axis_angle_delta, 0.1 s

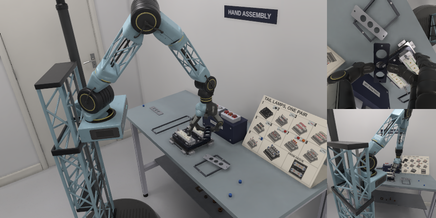R 606 2 127, 1 0 -100, -97 26 -1, 29, tips 0 -29 159, 30 95 176, 0 24 161, -30 95 176. Base. Camera 405 -1268 936, -1 89 -46, 99 -4 -10

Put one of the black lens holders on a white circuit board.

position: -1.0 2.6 0.0; rotation: 0.03 0.00 1.00 9.5; gripper: 1.4; thumb: 0.0 1.3 -0.6; index: 0.0 0.0 0.0; middle: 0.0 -1.9 -1.0; ring: 0.0 0.0 0.0
base: 0.0 0.0 0.0
